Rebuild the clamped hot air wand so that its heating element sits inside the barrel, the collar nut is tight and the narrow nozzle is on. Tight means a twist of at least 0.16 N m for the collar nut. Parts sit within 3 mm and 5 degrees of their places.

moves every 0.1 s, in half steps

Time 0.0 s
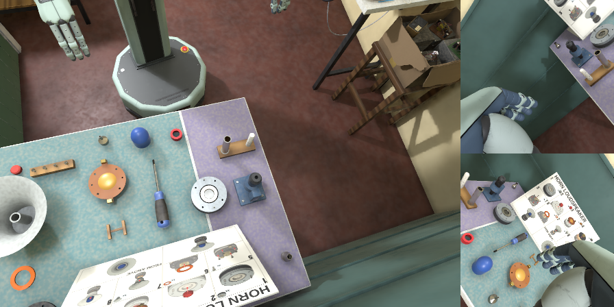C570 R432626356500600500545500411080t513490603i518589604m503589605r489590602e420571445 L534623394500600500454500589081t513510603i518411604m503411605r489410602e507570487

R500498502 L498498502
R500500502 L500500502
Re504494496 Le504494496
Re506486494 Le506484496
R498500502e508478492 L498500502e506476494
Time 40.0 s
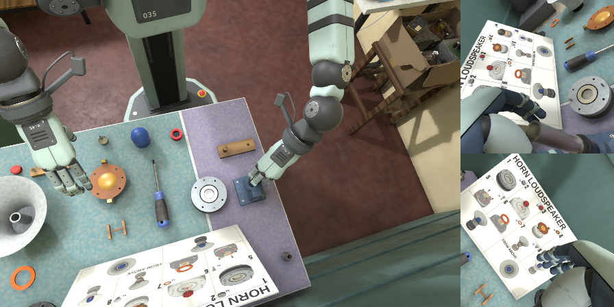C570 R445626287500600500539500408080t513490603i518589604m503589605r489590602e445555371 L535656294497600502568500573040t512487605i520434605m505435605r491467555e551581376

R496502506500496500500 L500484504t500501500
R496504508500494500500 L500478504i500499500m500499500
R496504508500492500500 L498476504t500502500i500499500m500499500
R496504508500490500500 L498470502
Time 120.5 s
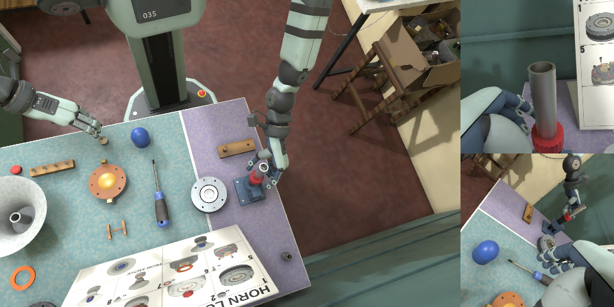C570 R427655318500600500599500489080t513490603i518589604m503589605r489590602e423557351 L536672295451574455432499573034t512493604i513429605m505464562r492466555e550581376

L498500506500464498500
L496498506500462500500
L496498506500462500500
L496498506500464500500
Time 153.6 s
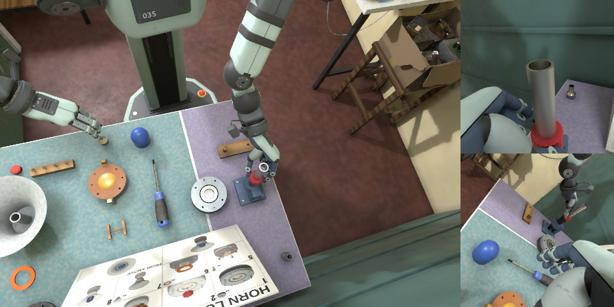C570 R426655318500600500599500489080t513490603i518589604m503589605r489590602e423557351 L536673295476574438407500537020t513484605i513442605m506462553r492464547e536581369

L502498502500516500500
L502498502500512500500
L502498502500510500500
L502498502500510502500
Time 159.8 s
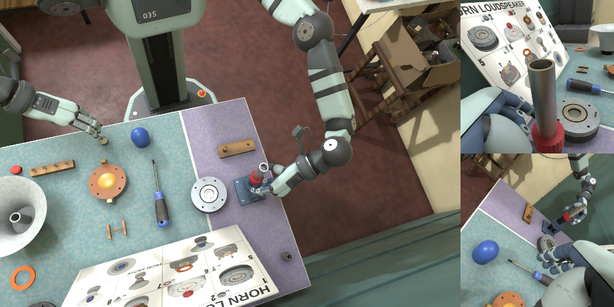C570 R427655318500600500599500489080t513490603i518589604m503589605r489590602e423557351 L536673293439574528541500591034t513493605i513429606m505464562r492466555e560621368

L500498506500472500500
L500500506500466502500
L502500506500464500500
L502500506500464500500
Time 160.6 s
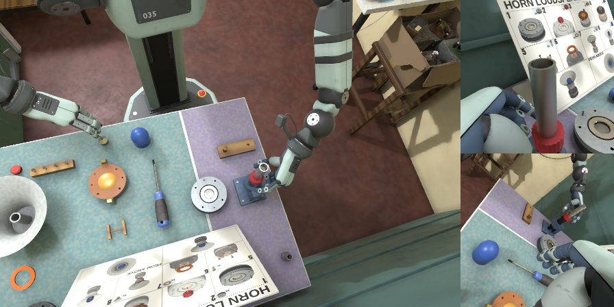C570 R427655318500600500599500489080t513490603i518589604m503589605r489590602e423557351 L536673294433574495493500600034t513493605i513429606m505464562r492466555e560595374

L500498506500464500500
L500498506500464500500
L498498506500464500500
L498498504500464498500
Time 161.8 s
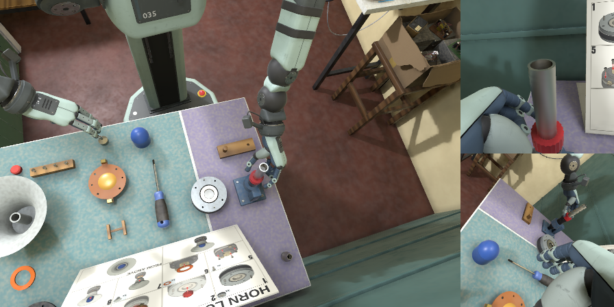C570 R426655318500600500599500489080t513490603i518589604m503589605r489590602e423557351 L536673295456574449424500565034t513493605i513429606m505464562r492466555e547580374

L496500506500462500500
L496498506500464500500
L498500506500464500500
L498500504500462500500
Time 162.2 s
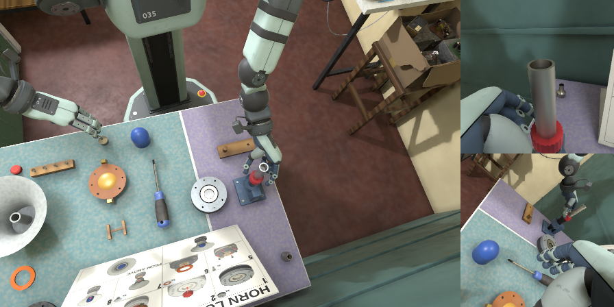C570 R426655318500600500599500489080t513490603i518589604m503589605r489590602e423557351 L536673295471574439410499543034t513493605i513429606m505464562r492466555e537580370

L498500504500462498500
L498498504500462498500
L498498504500462500500
L498496502500462500500
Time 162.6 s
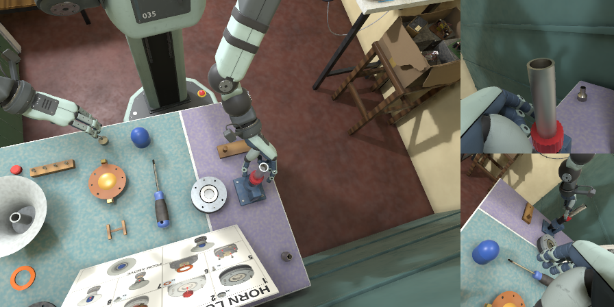C570 R426655318500600500599500489080t513490603i518589604m503589605r489590602e423557351 L536673295488574434401500517034t513493605i513429606m505464562r492466555e527583365

L498498502500462500500
L498500504500462500500
L498500504500464500500e475536479
L496500504500466500500
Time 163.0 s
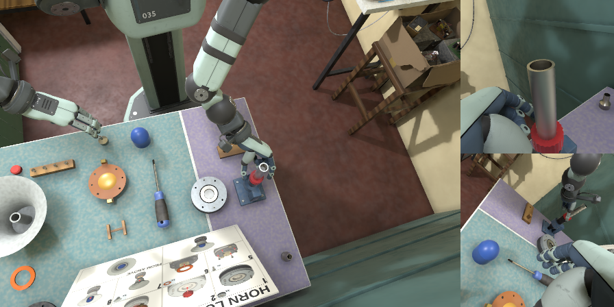C570 R426655318500600500599500489080t513490603i518589604m503589605r489590602e423557351 L535673295506574433400500490034t513493605i513429606m505464562r492466555e520589361

L498500504500468500500
L498498502500474500500
L498498502500484500500
L500498502500490500500
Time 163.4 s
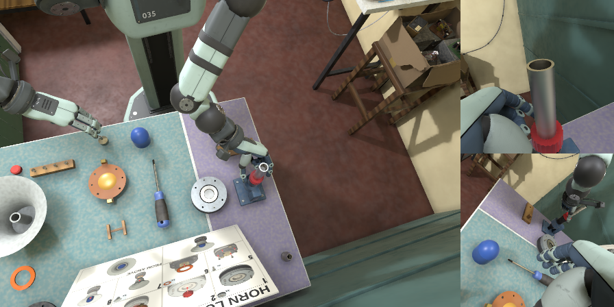C570 R426655318500600500599500489080t513490603i518589604m503589605r489590602e423557351 L535673295518574436404500472034t513493605i513429606m505464562r492466555e515593359

hold
hold
L502498502
Lt500497500i500503500
Lt500495500i500504500
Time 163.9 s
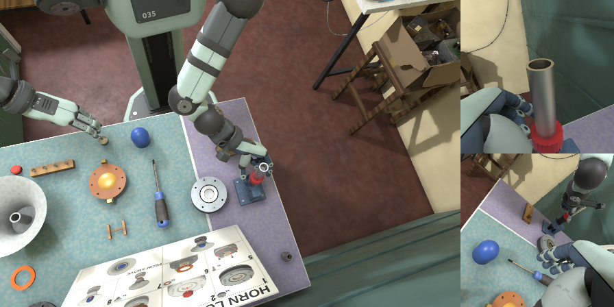C570 R426655318500600500599500489080t513490603i518589604m503589605r489590602e423557351 L535673295520574436405500470034t513492605i513429606m505464562r492466555e514594358

Li500504500
Lt500496500i500505500
Lt500496500i500505500
Lt500496500i500505500
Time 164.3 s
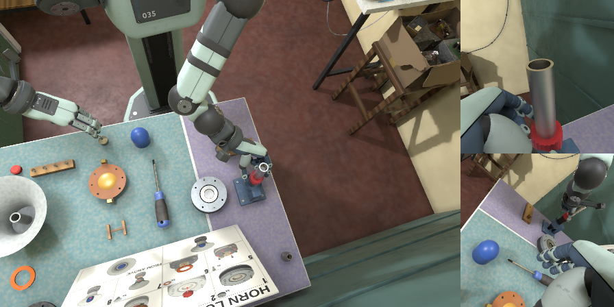C570 R426655318500600500599500489080t513490603i518589604m503589605r489590602e423557351 L535673295520574436405500470025t513487605i513435606m505464562r492466555e514594358

Lt500496500i500505500
Lt500496500i500506500
Lt500501500i500506500
Lt500497499i500504499
Lt501490498i501510497m501500498r500500498
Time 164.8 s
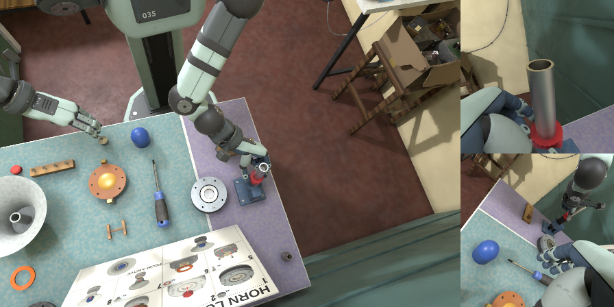C570 R426655318500600500599500489080t513490603i518589604m503589605r489590602e423557351 L535673295520574436405500470021t513485604i513440606m505464562r492466555e514594358

Lt501482496i502515495m501500497
Lt501482496i502516495r500500497
Lt501482496i502516496m500500497
Lm500500497r500500498
Lr500500498
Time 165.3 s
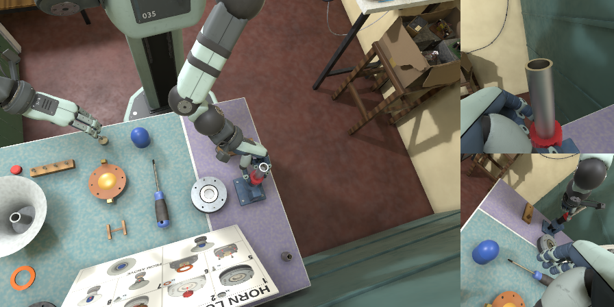C570 R426655318500600500599500489080t513490603i518589604m503589605r489590602e423557351 L535673295520574436405500470019t513483604i514441605m506464558r492466552e514594358

Lm500500497r500500498
hold
Lm500500497r500500498
L502498504
L502498504498502500500
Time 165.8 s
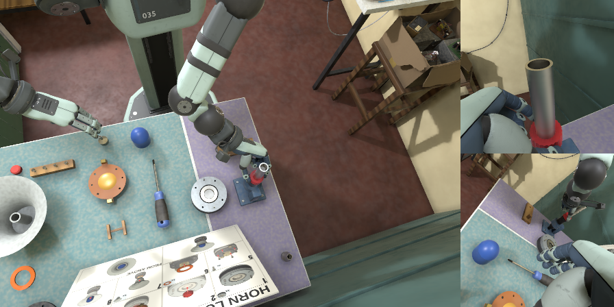C570 R426655318500600500599500489080t513490603i518589604m503589605r489590602e423557351 L535673295520574436405500470019t513483604i514441605m506464554r492466549e514594358

L502498504498506500500m500499499r500499498
L504498504500508500500
L504498504500510500500
L504498504500512500500
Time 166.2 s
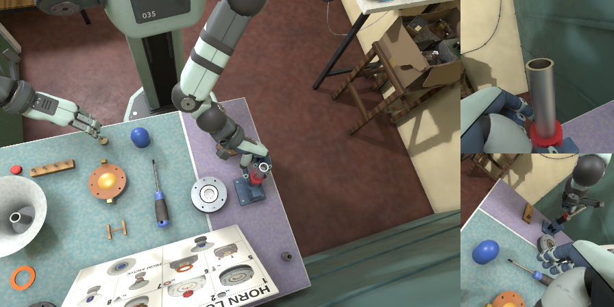C570 R426655318500600500599500489080t513490603i518589604m503589605r489590602e423557351 L535673295516574435403500476019t513483604i514441605m506463553r492465548e516593359

L504496504500516500500r500499499
L504496504500518500500
L504498504500520500500
L504498504500520500500
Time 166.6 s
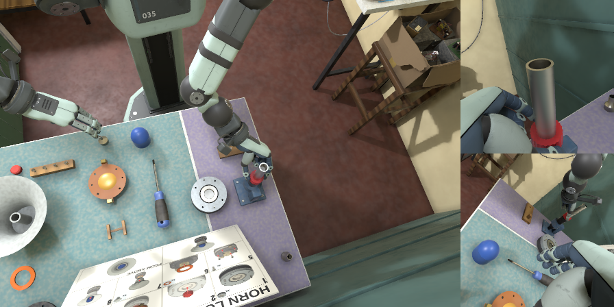C570 R426655318500600500599500489080t513490603i518589604m503589605r489590602e423557351 L535673295507574433401500489020t514484604i514441605m506463553r492464547e519590360

L504498502500522500500
L504498502498522500500
L504498502498522500500
L504498502500522500500t500485497i501513497
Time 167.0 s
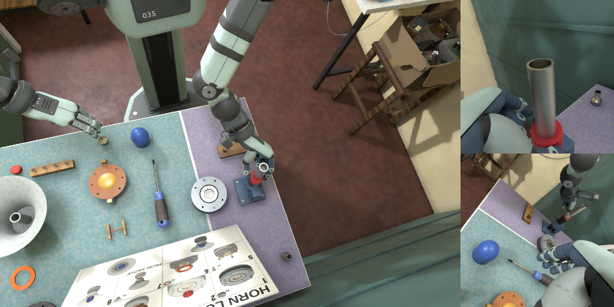C570 R426655318500600500599500489080t513490603i518589604m503589605r489590602e423557351 L535673295497574433400500505019t513484604i514441605m506463553r492464547e524587362

L504498502500522500500t500487497i500512497
L504498502500522500500t500489498i500510498
L504500502500522500500t500487497i501512497
L504500502500522500500t500485497i502513497
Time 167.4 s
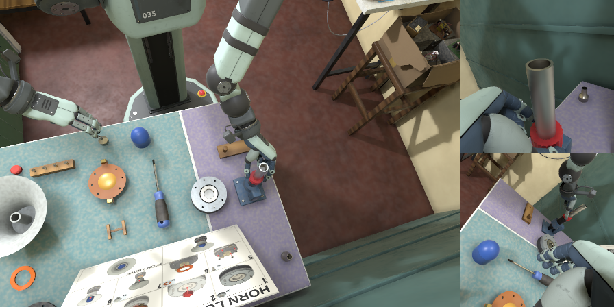C570 R426655318500600500599500489080t513490603i518589604m503589605r489590602e423557351 L536673295487574434402500520020t514484604i512441605m506463553r492464547e529584365

L504500502500522500500t500487497i502512497
L504500500500522500500t500485497i502513497
L504500502500522502500t500483496i502515496m500499500
L504498502500522502500t500482496
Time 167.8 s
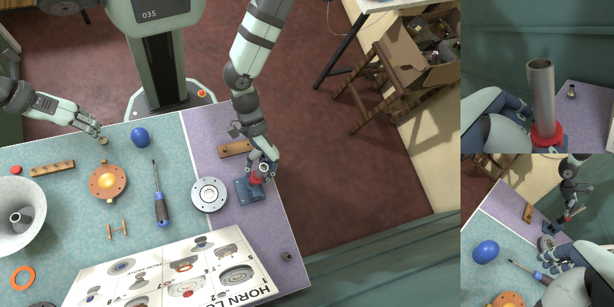C570 R426655318500600500599500489080t513490603i518589604m503589605r489590602e423557351 L536673295476574437406500535020t514484604i512441605m506462553r492464547e536582368

L504498502500522500500
L502498502500522500500
L504500502500522500500
L504500502500522500500
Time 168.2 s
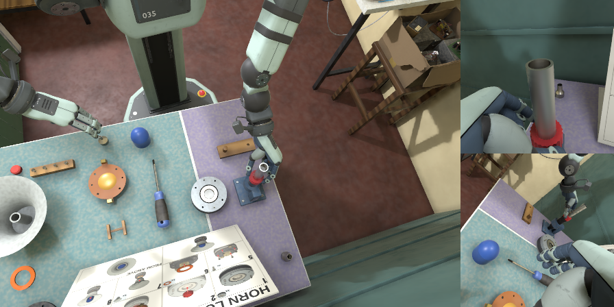C570 R426655318500600500599500489080t513490603i518589604m503589605r489590602e423557351 L536673295467574442413500550020t514484604i512442605m506462553r492464547e542581371

L504500502500522500500
L502500502500522500500
L502498500500522500500
L502500500500522502500
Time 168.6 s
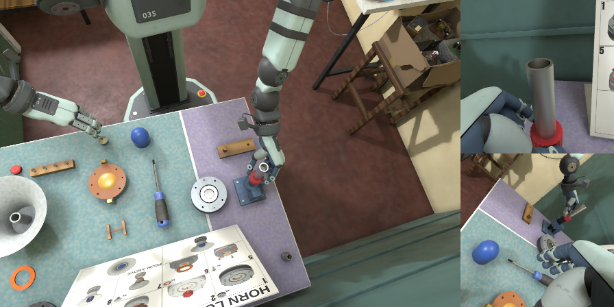C570 R426655318500600500599500489080t513490603i518589604m503589605r489590602e423557351 L536673295458574448422501563020t514484604i512441605m506462553r492464547e547581374

L502500502500522502500t499482496i503516496
L504500502500522500500t498488498i502511498
L502500502500522500500t498486497i502512497
L502498502500522500500t498484496i502514496
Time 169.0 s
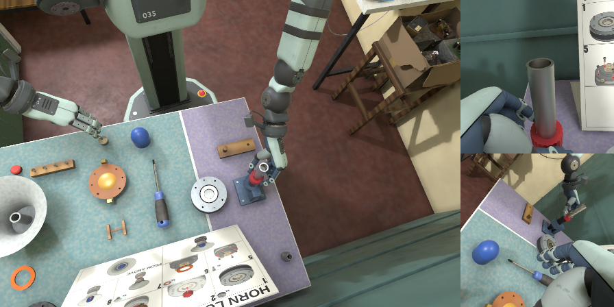C570 R426655318500600500599500489080t513490603i518589604m503589605r489590602e423557351 L536673295451574455433500574020t513483604i513441605m506462553r492464547e552582376

L502498500500522500500t498483496i502516496
L502498500500522500500t499483496
L502500500500522500500i502516495
L502500500500522500500
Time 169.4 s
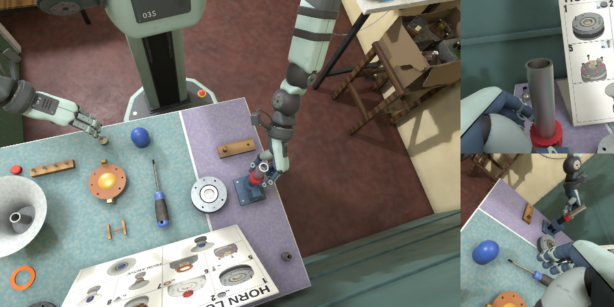C570 R426655319500600500599500489080t513490603i518589604m503589605r489590602e423557351 L536673295444574463445500584019t513483604i513441605m506462553r492464547e556584377

L502500500500522500500
L502500500500522500500
L502500500500522500500
L504500500500522500500
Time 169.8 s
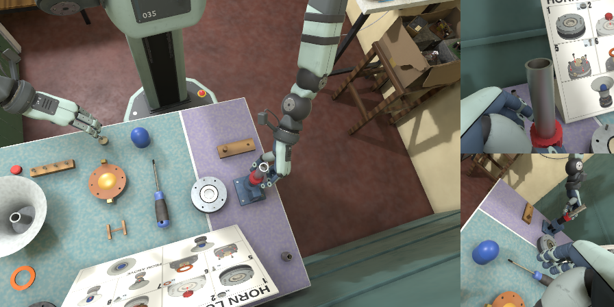C570 R426655318500600500599500489080t513490603i518589604m503589605r489590602e423557351 L536673294439574473459500591019t513483604i513441605m506462553r492464547e559587378

L504500500500522500500
L502498500500522500500
L502498500500522500500
L502498500500522500500
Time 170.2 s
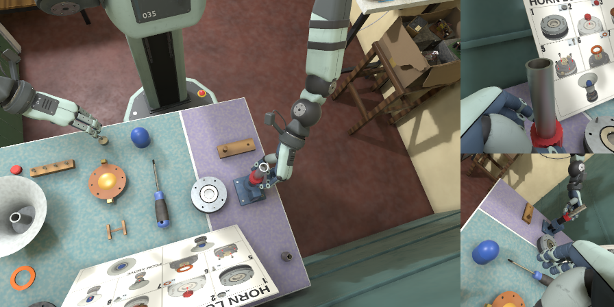C570 R426655318500600500599500489080t513490603i518589604m503589605r489590602e423557351 L536673294435574483475500597019t513483604i513441605m506462553r492464547e560590377

L502498500500520500500
L502498500498520500500
L502498500498522500500
L502498500500522500500
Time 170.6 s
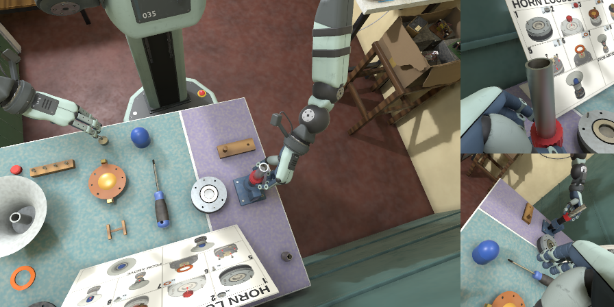C570 R426655318500600500599500489080t513490603i518589604m503589605r489590602e423557351 L536673294434575493490500599019t513483604i513441605m506462553r492464547e561594376

L502498500500522500500
L502498498500522500500
L500498498500520502500
L500496498500520500500
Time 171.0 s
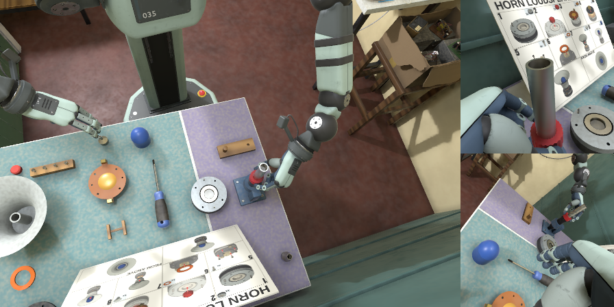C570 R426655319500600500599500489080t513490603i518589604m503589605r489590602e423557351 L536673294433574503505500600019t513483604i513441605m506462553r492464547e562599374

L502498500500522500500
L500498500500522500500t498485497i502514497
L500498500500522500500t498483496i502516496
L500498500500522500500
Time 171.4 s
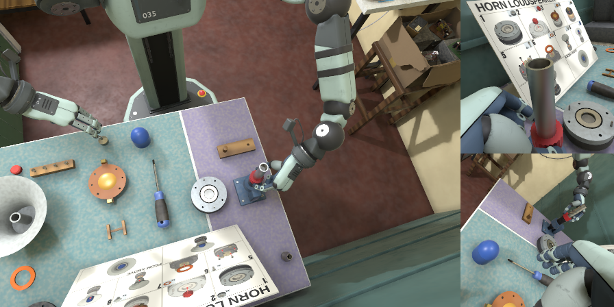C570 R426655318500600500599500489080t513490603i518589604m503589605r489590602e423557351 L536673294435575514521500598019t512483604i513441605m506462553r492464547e562605372

L500498498500522502500t499483496
L500498498500520502500
L498498498498520500500
L498496500498518500500
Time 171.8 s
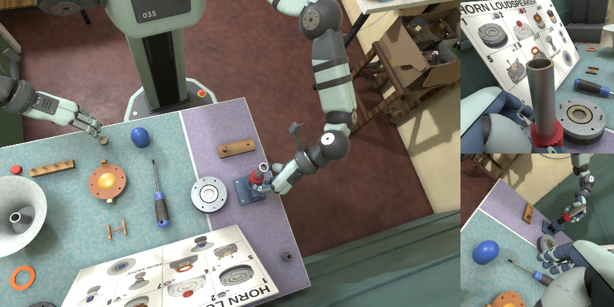C570 R426655319500600500599500489080t513490603i518589604m503589605r489590602e423557351 L536673294438575524536500593019t512483604i513441605m506462553r492464547e562615369

L498496500500516500500
L498498500500514500500
L498498500500510500500
L500498500500508500500
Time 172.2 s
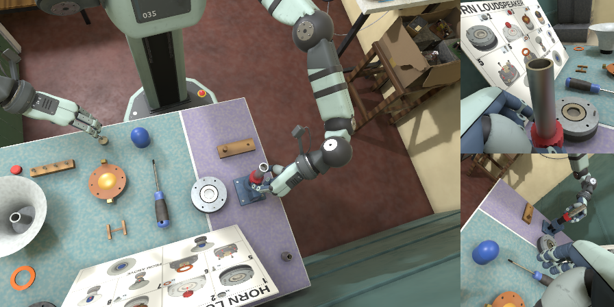C570 R426655319500600500599500489080t513490603i518589604m503589605r489590602e423557351 L536673294440575530544500590019t512483604i513441605m506462553r492464547e560622368

hold
L498498502500504502500
hold
L500498502500500500500
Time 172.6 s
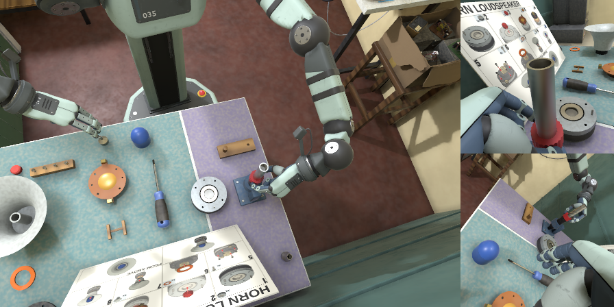C570 R427655318500600500599500489080t513490603i518589604m503589605r489590602e423557351 L536673294441574531547500588019t512483604i513441605m506462553r492464547e559625367

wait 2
Lt500487497i502512497
Lt500496499i501504499
Lt500501500i500499500
hold
Lt499500500i499499500
Lt499500500i500499500
Lt500502500i500497500
Lt500506500i500493500m500501503r500501502
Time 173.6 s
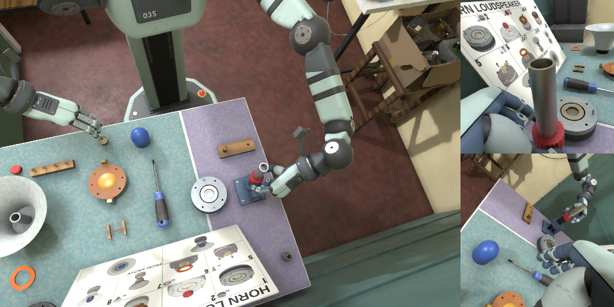C570 R427655318500600500599500489080t513490603i518589604m503589605r489590602e423557351 L536673293441574531546500589023t512486605i513438605m506462553r492464547e559625367

Lt500509500i500491500m500501506r500501504
Lt500506500m500502506r500500505
Lm500501506r500501505
Lr500501505
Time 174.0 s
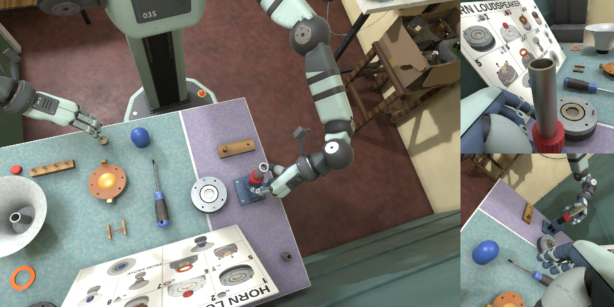C570 R427655318500600500599500489080t513490603i518589604m503589605r489590602e423557351 L536673293441574531546500589034t512493605i513430605m506464559r492465552e559624367

L498498504m500500503
L498498504500496500500
L498498504500492500500t500499500
L500496504500486500500
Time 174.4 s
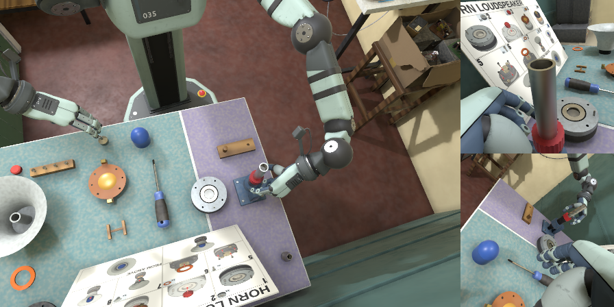C570 R427655318500600500599500489080t513490603i518589604m503589605r489590602e423557351 L536673293440574530544500590034t512493604i513430605m506464562r492466555e560623367

L500498506498480500500
L500498506498472500500
L502498508500468500500
L502498508500464500500
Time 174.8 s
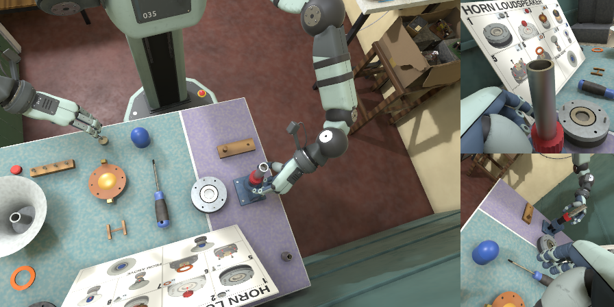C570 R427655319500600500599500489080t513490603i518589604m503589605r489590602e423557351 L536673294436574518527500596033t512492604i513429605m506464562r492466555e562610370

L502498506500462500500
L502498504500464500500
L500498504500464500500
L500500504500464500500
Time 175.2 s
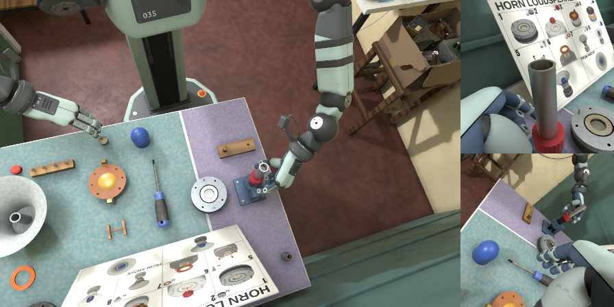C570 R427655319500600500599500489080t513490603i518589604m503589605r489590602e423557351 L536673294433574500500500600033t512492604i513429605m506464562r492466555e561598373

L500500506500462500500
L500498508500462500500
L498496506500464500500
L498498506500464500500
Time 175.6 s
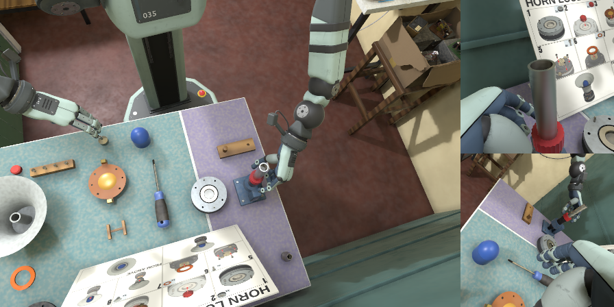C570 R427655319500600500599500489080t513490603i518589604m503589605r489590602e423557351 L536673294435574482474500596033t512492604i513429605m506464562r492466555e559590376

L498498506500464500500
L498500506500464500500
L498500506500464500500
L498500506500462500500
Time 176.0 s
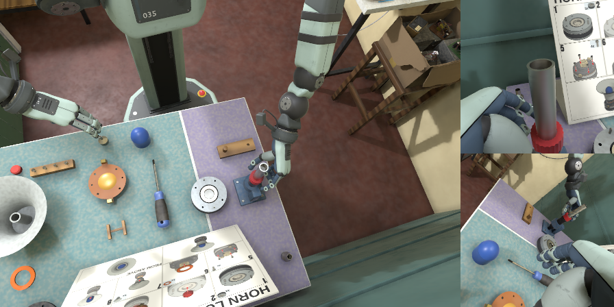C570 R427655318500600500599500489080t513490603i518589604m503589605r489590602e423557351 L536673294442574466449500586033t512492604i513429605m506464562r492466555e556585377

L498500506500462500500
L498500506500464498500
L498500506500464498500
L498498506500462500500
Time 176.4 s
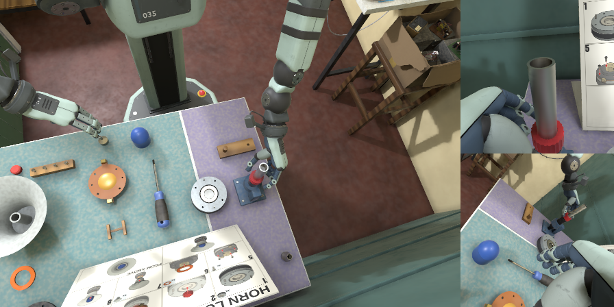C570 R426655318500600500599500489080t513490603i518589604m503589605r489590602e423557351 L536673295453574452428500570033t512492604i513429605m506464562r492466555e549581375

L496498506500462500500
L496498504500464500500
L498500504500464500500
L498500504500462500500
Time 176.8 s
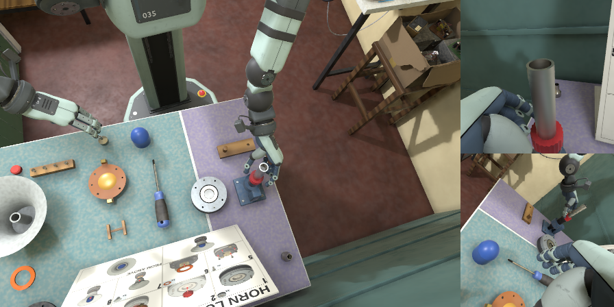C570 R426655318500600500599500489080t513490603i518589604m503589605r489590602e423557351 L536673295467574441413500549033t512492604i513429605m506464562r492466555e540580371

L498500504500462500500
L498498504500462498500
L498498504500462500500
L498500504500462500500
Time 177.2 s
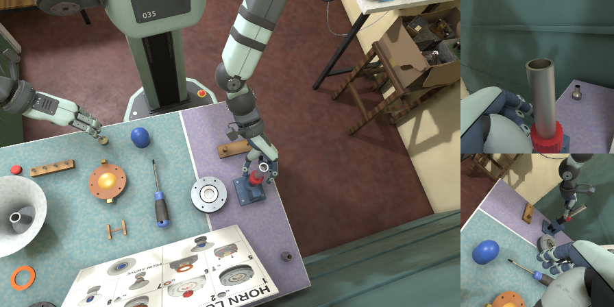C570 R426655318500600500599500489080t513490603i518589604m503589605r489590602e423557351 L536673295484574435403500524033t512492604i513429605m506464562r492466555e530583366

L498500504500462500500
L498500504500462500500
L496498504498462500500e463530480
L496498502500464498500
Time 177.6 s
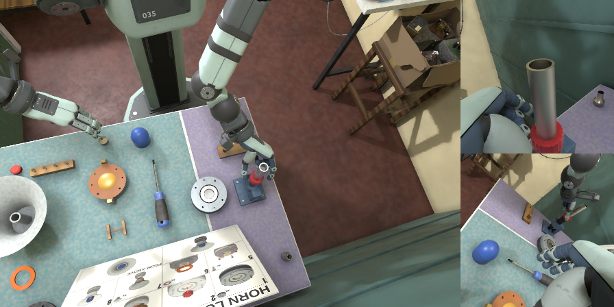C570 R426655318500600500599500489080t513490603i518589604m503589605r489590602e423557351 L535673295502574433400500497033t512492604i513429605m506464562r492466555e522587362

L496498502500464500500
L498498502500468500500
L500498504500476500500
L500498504500484500500
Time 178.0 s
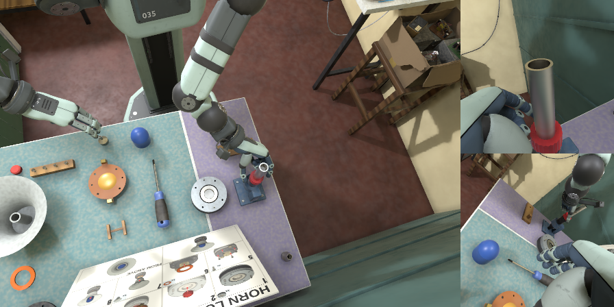C570 R426655318500600500599500489080t513490603i518589604m503589605r489590602e423557351 L535673295517574435403500475033t512492604i513429605m506464562r492466555e515593359

L500498502498490500500
hold
L502498502500498500500
hold
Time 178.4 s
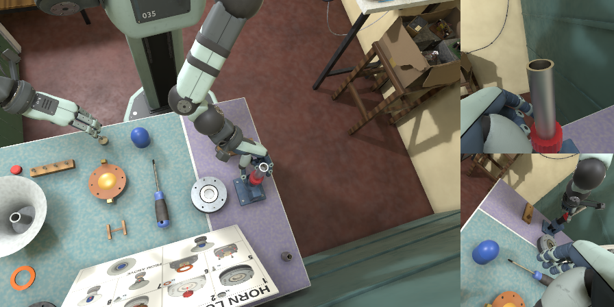C570 R426655318500600500599500489080t513490603i518589604m503589605r489590602e423557351 L535673295520574436405500470033t512492604i513429605m506464562r492466555e514594358

Lt500497500i500504500
Lt500495500i500505500
Li500505500
Lt500496500i500505500
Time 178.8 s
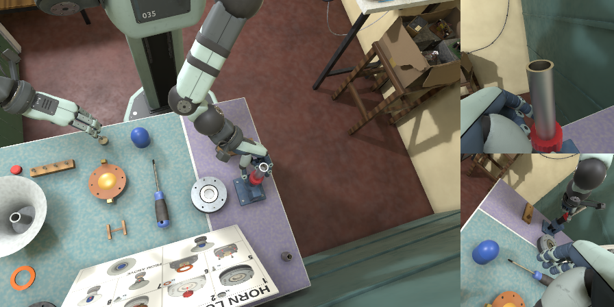C570 R426655318500600500599500489080t513490603i518589604m503589605r489590602e423557351 L535673295520574436405500470028t512489605i513434605m506464562r492466555e514594358

Lt500496500i500505500
Lt500496500i500505500
Lt500496500i500505500
Lt500496500i500505500
